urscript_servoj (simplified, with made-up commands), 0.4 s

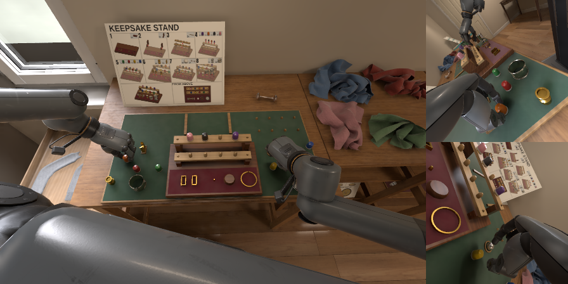R joints 30 67 -77 132 -6 -56 53, 447 -114 75, 31 -21 -93, 74 66 10, 16, tips 16 24 124, 26 69 125, 6 44 74, -13 40 67. L joints 26 102 -63 113 139 -40 -95, 356 382 33, 0 0 -100, -19 98 0, 5, tips 16 -32 123, 25 -62 124, 6 -44 72, -13 -40 64. Torso joints 675. Base. Head 14 58. Camera 117 17 635, 51 13 -85, 24 -97 0
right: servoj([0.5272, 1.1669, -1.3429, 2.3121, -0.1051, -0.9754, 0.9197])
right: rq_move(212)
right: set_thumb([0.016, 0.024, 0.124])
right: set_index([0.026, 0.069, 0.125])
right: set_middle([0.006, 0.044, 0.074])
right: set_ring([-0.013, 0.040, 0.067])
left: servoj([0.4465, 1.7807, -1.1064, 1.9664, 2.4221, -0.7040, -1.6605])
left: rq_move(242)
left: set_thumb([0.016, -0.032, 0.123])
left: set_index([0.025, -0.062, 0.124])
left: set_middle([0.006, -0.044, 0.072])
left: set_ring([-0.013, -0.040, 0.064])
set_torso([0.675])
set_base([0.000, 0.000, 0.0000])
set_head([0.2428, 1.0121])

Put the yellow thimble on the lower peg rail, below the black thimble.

right: servoj([0.5263, 1.1681, -1.3427, 2.3126, -0.1063, -0.9744, 0.9204])
right: rq_move(211)
right: set_thumb([0.016, 0.023, 0.124])
right: set_index([0.025, 0.068, 0.125])
right: set_middle([0.006, 0.044, 0.075])
right: set_ring([-0.013, 0.040, 0.066])
left: servoj([0.4589, 1.8514, -1.0805, 2.0176, 2.4572, -0.7263, -1.6465])
left: rq_move(255)
left: set_thumb([0.017, -0.037, 0.122])
left: set_index([0.025, -0.056, 0.124])
left: set_middle([0.006, -0.044, 0.068])
left: set_ring([-0.013, -0.040, 0.060])
set_base([0.000, 0.000, -0.0003])
